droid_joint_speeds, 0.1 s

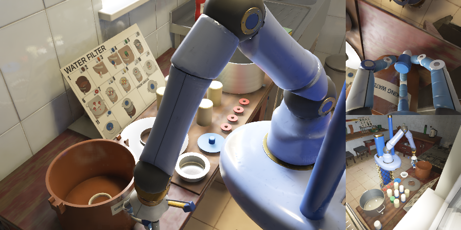R joints -70 39 3 117 -39 33 12, 252 350 83, 28 -14 -95, -6 99 -16, 37, tips 0 -26 147, 23 13 146, -23 14 146. Torso joints 584. Base. Camera -144 671 805, 54 -57 -62, -73 -68 -1

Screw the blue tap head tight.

[-0.03, -0.07, -0.02, 0.18, -0.31, -0.22, -0.21, 0.74, 0.000, 0.000, 0.000, 0.000, 0.000, 0.000, 0.000, 0.000, 0.000, 0.000, 0.000, 0.000, 0.00]
